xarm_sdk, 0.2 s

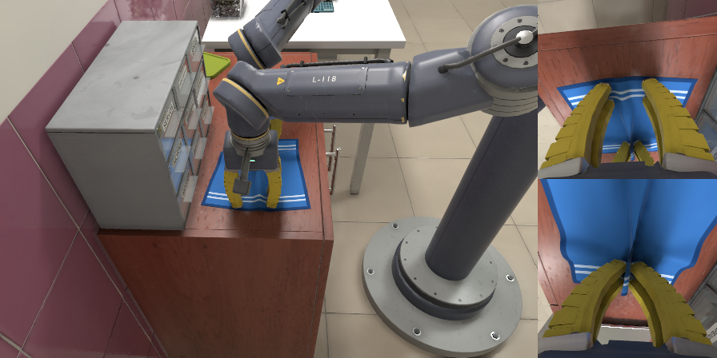R 575 -237 716, 0 0 -100, 88 -47 0, 3. L 653 -99 720, 0 0 -100, 88 -47 0, 45. Camera 840 357 1284, -30 -63 -72, -89 45 -2
right.set_servo_cartesian([574.7, -236.6, 716.0, 179.8, 0.0, 62.2])
right.set_gripper_position(27)
left.set_servo_cartesian([653.3, -99.4, 720.0, 179.8, 0.0, 61.8])
left.set_gripper_position(350)

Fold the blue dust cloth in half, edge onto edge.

right.set_servo_cartesian([574.7, -236.6, 715.0, 179.9, 0.0, 62.1])
right.set_gripper_position(45)
left.set_servo_cartesian([653.2, -99.5, 717.1, 179.8, 0.0, 61.9])
left.set_gripper_position(276)
